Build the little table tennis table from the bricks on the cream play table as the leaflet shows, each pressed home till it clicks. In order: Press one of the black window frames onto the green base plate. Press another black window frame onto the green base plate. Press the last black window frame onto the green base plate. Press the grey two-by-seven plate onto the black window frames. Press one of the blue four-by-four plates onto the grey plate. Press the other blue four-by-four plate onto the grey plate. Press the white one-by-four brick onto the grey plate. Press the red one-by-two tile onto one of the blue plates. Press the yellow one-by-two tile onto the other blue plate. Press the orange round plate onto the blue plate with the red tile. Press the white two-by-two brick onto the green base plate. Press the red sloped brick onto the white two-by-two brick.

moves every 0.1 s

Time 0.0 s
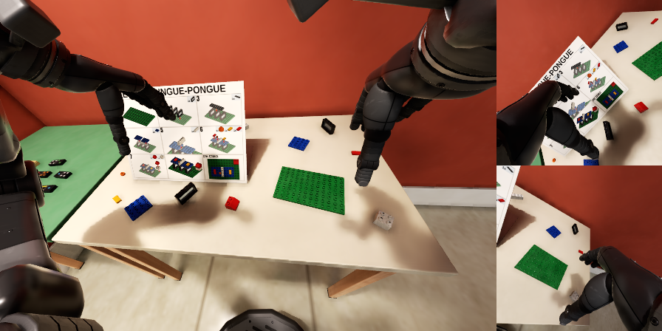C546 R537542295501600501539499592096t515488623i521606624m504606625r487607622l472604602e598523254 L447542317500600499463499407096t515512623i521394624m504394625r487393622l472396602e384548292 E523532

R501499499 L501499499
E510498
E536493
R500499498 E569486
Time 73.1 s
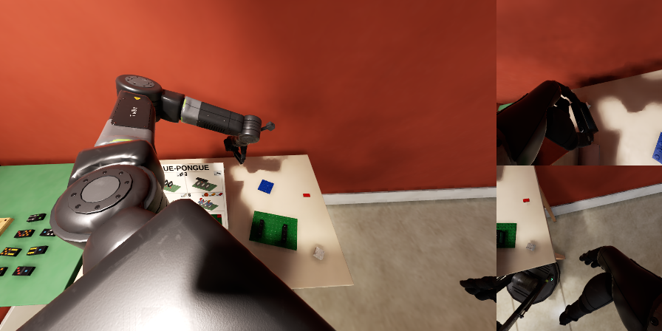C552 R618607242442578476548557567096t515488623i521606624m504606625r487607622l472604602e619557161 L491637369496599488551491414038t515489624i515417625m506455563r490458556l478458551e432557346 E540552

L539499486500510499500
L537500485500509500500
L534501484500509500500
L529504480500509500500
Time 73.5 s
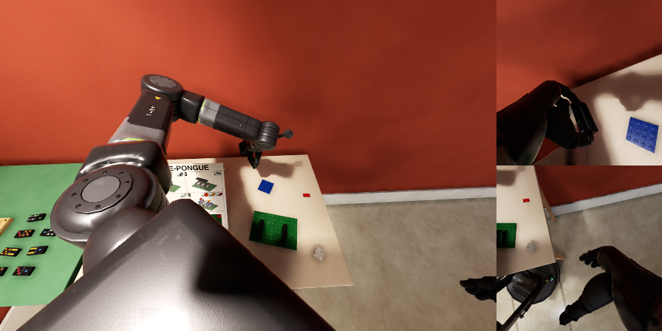C552 R618607242442578476548557567096t515488623i521606624m504606625r487607622l472604602e619557161 L506638363494599488539492408038t515489624i515417625m506455563r490458556l478458551e444558350 E540552

L524506475500510499500e522505503
L518508469500510499500e519505502
L514508464500510500500e517505502
L511509462500510500500e518510500
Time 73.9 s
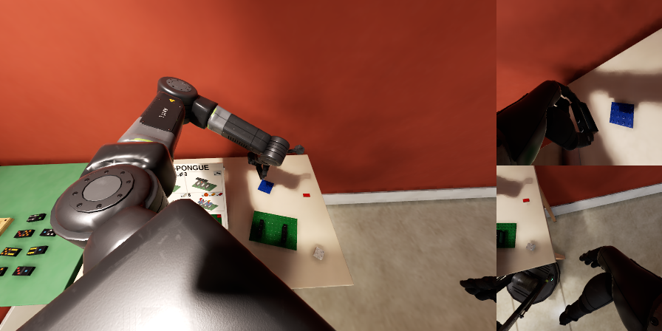C552 R618607242442578476548557567096t515488623i521606624m504606625r487607622l472604602e619557161 L513641350493599490526492404038t515489624i515417625m506455563r490458556l478458551e453560351 E540552

L510510460500510500500e519510500
L509511460499510500500
L508511460499510500500
L508511460500510500500
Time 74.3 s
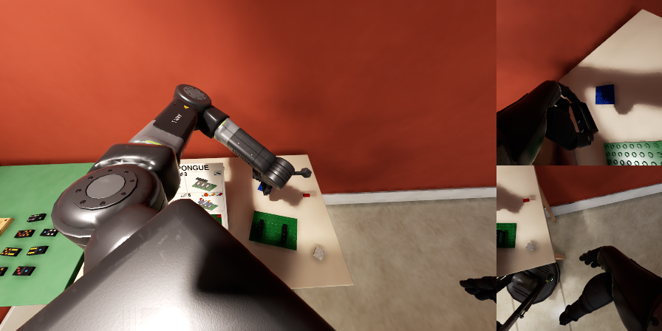C552 R618607242442578476548557567096t515488623i521606624m504606625r487607622l472604602e619557161 L517646334491599490512491401038t515489624i515417625m506455563r490458556l478458551e460565351 E540552

L508510462500510500500
L508510462500510500500e528513495
L508511463500511500500
L508511463500511500500
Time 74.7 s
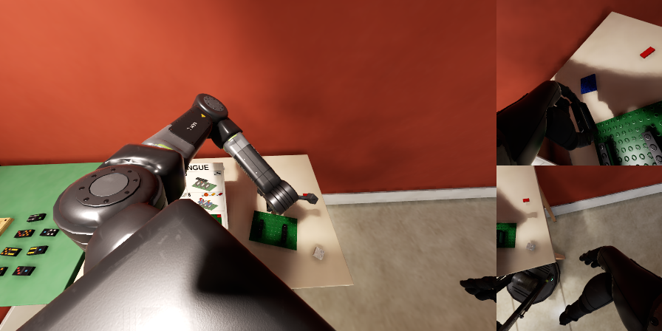C552 R618607242442578476548557567096t515488623i521606624m504606625r487607622l472604602e619557161 L521650320490599492498492400038t515489624i515417625m506455563r490458556l478458551e471571349 E540552

L508511462499510500500
L507511462499509500500
L506510465500509500500e528516487
L505507471500508500500
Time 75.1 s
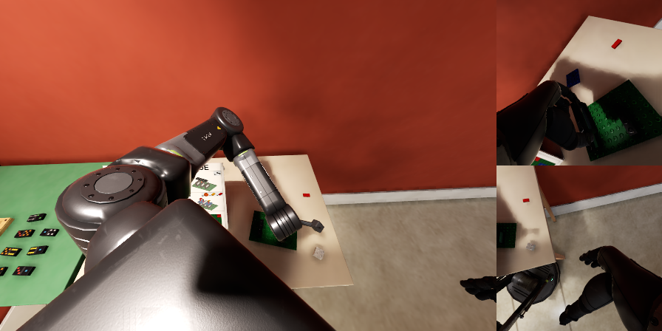C552 R618607242442578476548557567096t515488623i521606624m504606625r487607622l472604602e619557161 L524655305488599493485492402038t515489624i515417625m506455563r490458556l478458551e482579344 E540552

L504505479500506500500
L502503487
hold
hold
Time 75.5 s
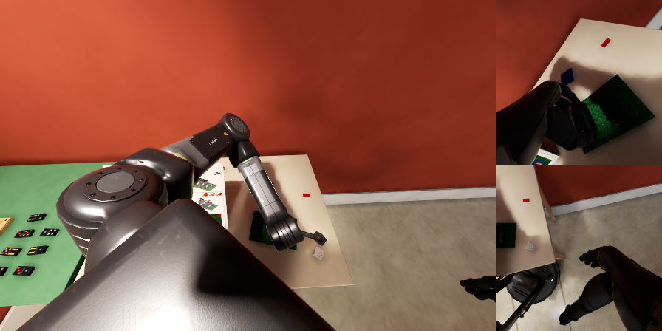C552 R618607242442578476548557567096t515488623i521606624m504606625r487607622l472604602e619557161 L524656300488599494481491402038t515489624i515417625m506455563r490458556l478458551e486582342 E540552

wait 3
L499499501
L498499501
hold
hold
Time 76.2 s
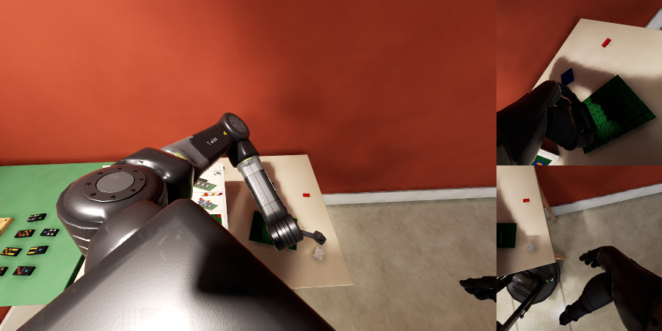C552 R618607242442578476548557567096t515488623i521606624m504606625r487607622l472604602e619557161 L524656301488599494481491402038t515489624i515417625m506455563r490458556l478458551e486581342 E540552

hold
L499502500
L499506500
L499511499
L499514499
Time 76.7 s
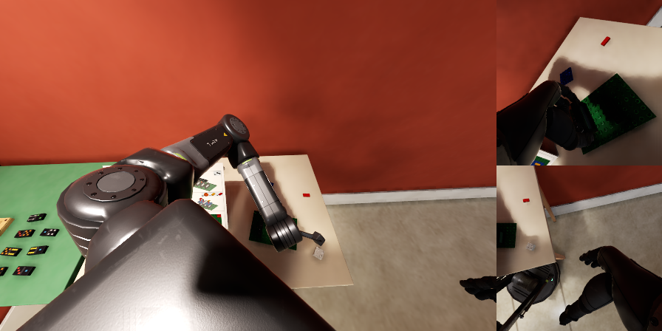C552 R618607242442578476548557567096t515488623i521606624m504606625r487607622l472604602e619557161 L524658301488599494481491402038t515489624i515417625m506455563r490458556l478458551e486583341 E540552

L499517499
L499519499e503508495
L499518499
L499516499
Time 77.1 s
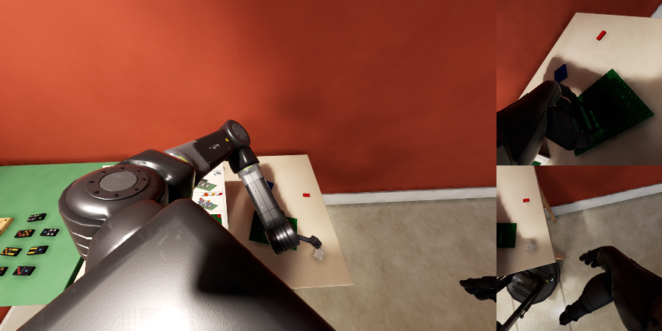C552 R618607242442578476548557567096t515488623i521606624m504606625r487607622l472604602e619557161 L524666300488599494481491402038t515489624i515417625m506455563r490458556l478458551e487586339 E540552

L499512500
L499509501
L499505500
hold
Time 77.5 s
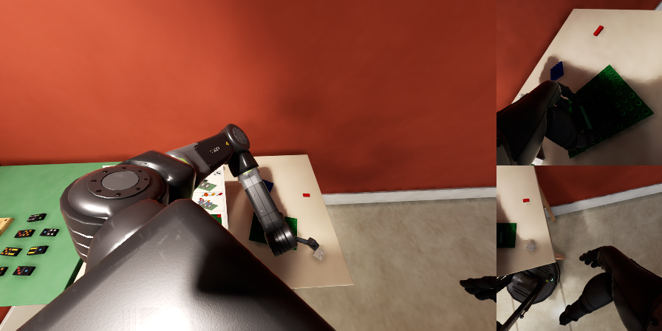C552 R618607242442578476548557567096t515488623i521606624m504606625r487607622l472604602e619557161 L524670300488599494481491402038t515489624i515417625m506455563r490458556l478458551e486588338 E540552

hold
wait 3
L499499501500501500500
L498500501
L498501501
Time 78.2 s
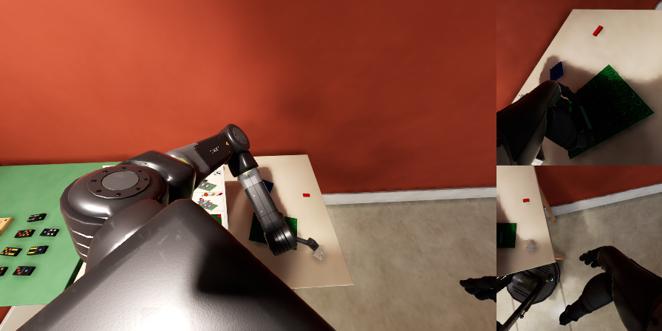C552 R618607242442578476548557567096t515488623i521606624m504606625r487607622l472604602e619557161 L524670300488599494480491402038t515489624i515417625m506455563r490458556l478458551e486588338 E540552

L498501500501501500500
L498501500
L499502500
L499502500
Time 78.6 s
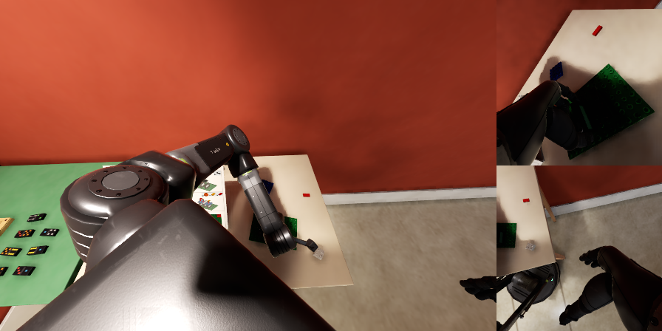C552 R618607242442578476548557567096t515488623i521606624m504606625r487607622l472604602e619557161 L524671300488599495479492402038t515489624i515417625m506455563r490458556l478458551e486589338 E540552

L499499500
hold
hold
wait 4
L499502500
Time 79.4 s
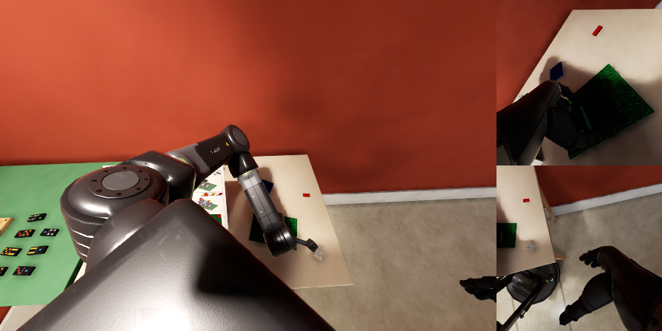C552 R618607242442578476548557567096t515488623i521606624m504606625r487607622l472604602e619557161 L524671300488599495479492402038t515489624i515417625m506455563r490458556l478458551e486589338 E540552

L499505500
L499507500
L498507500
hold
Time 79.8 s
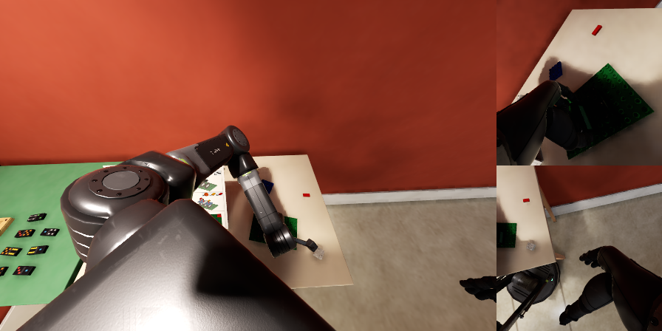C552 R618607242442578476548557567096t515488623i521606624m504606625r487607622l472604602e619557161 L524672300488599495480492402038t515489624i514417625m506455563r490458556l478458551e486589338 E540552

hold
L499505500
L499506500
L498506501
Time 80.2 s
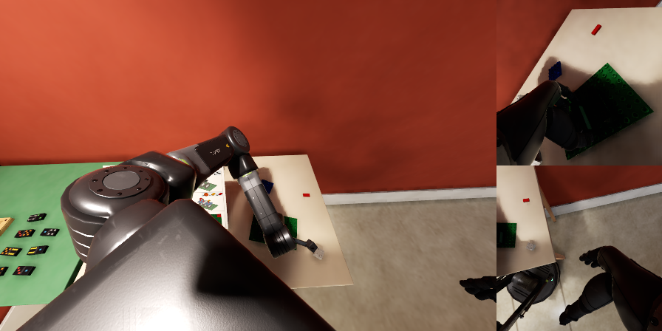C552 R618607242442578476548557567096t515488623i521606624m504606625r487607622l472604602e619557161 L524672300488599495480493402038t515489624i514417625m506455563r490458556l478458551e486590338 E540552

hold
L498507501
hold
hold
L499502501t502470495i503529495r500499500
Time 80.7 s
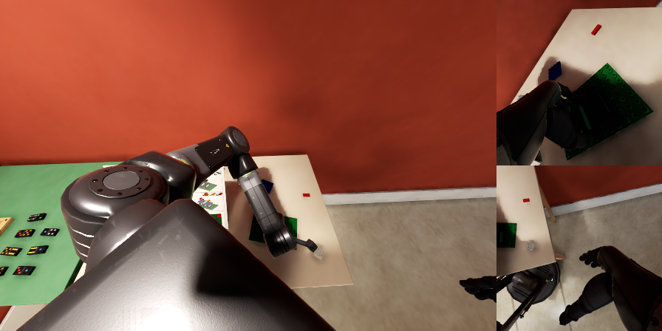C552 R618607242442578476548557567096t515488623i521606624m504606625r487607622l472604602e619557161 L524672301488599495479493402038t515490624i514418625m506455563r490458556l478458551e486590338 E540552

L498504501t501487499i502512499
Lt500501500i501500500r500501500
Lt500501500i500499500r500501500
L498504500t500501500i500498500
